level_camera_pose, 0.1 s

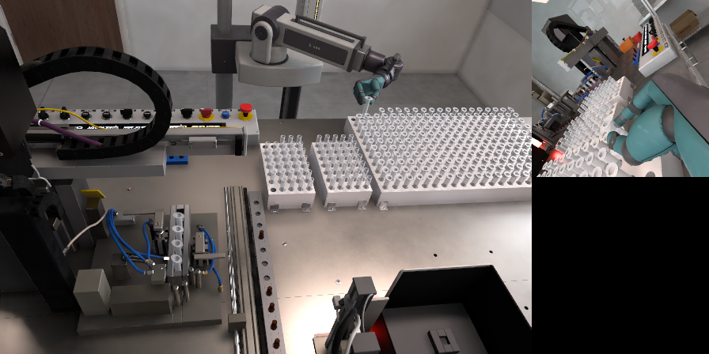R 392 690 1091, -4 14 -99, -100 4 5, 0, tips 15 39 121, 16 61 122, 7 32 70, -8 28 64, -17 31 56. Camera 822, 6 70 71, 100 -8 0
R598673523496514401400504505000t500500500i500500500m500500500r500500500l500500500

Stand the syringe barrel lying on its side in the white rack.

R598674523496513401400504505000t503515494i501487496r500500499l500500501
